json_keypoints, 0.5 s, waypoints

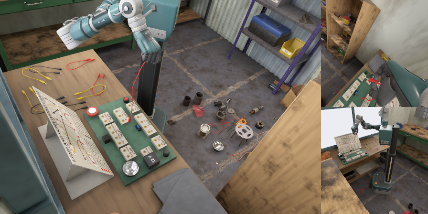R 434 68 1186, -2 1 -100, 53 85 0, 0, tips 18 35 107, 19 56 108, 6 46 62, -10 43 56, -22 42 50. Base. Camera 1211 182 1791, -67 -3 -74, -19 97 14
{"arm": {"points": [436.4, 66.6, 1306.3, 428.2, 59.3, 1186.3, 439.0, 76.6, 1186.3], "thumb": [18.2, 35.1, 106.6], "index": [18.8, 55.6, 108.1], "middle": [6.4, 45.6, 62.1], "ring": [-10.0, 43.3, 56.0], "little": [-21.7, 41.7, 50.4]}, "base": [0.0, 0.0, 0.000]}

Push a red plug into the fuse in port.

{"arm": {"points": [441.8, 122.0, 1301.0, 435.2, 114.4, 1181.0, 446.0, 131.3, 1181.0], "thumb": [19.2, 42.6, 103.0], "index": [20.6, 48.2, 103.7], "middle": [6.4, 44.6, 63.0], "ring": [-10.2, 42.5, 57.1], "little": [-21.5, 41.9, 51.2]}, "base": [-0.1, 0.1, 0.000]}
